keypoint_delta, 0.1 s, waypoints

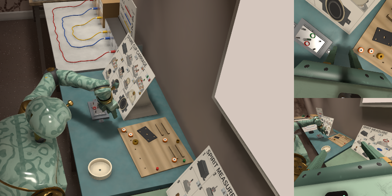R -54 1021 658, 40 22 89, 91 -24 -35, 110. L -69 1269 1348, 22 95 22, 69 0 -72, 38. Base. Camera 1347, 5 65 76, 100 -8 0

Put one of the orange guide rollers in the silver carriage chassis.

R500500500 L505505482515493472550494496 B500500500
